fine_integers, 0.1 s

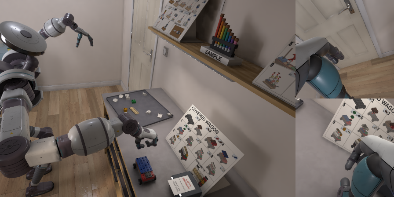R 674 -701 100, 6 -2 -100, 98 -18 6, 11, tips 24 36 134, 26 80 135, 9 55 93. L 599 481 329, 0 0 -100, -98 -18 0, 119, tips 21 14 152, 30 -130 154, 6 -130 154. Camera 269 -1279 866, 46 71 -53, 87 -47 11
67405,-70111,9966,23712,19806,492,1076,2384,3619,13363,2592,7998,13530,886,5472,9268,59947,48092,32941,-24088,20157,12,11900,2140,1352,15194,2992,-12963,15359,581,-13015,15447

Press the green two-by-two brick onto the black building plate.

69309,-65306,10101,23709,19838,523,938,2373,3633,13376,2585,7893,13484,786,5472,9270,59958,48089,32933,-24089,20162,1,11900,2140,1352,15194,2992,-12963,15359,581,-13015,15447
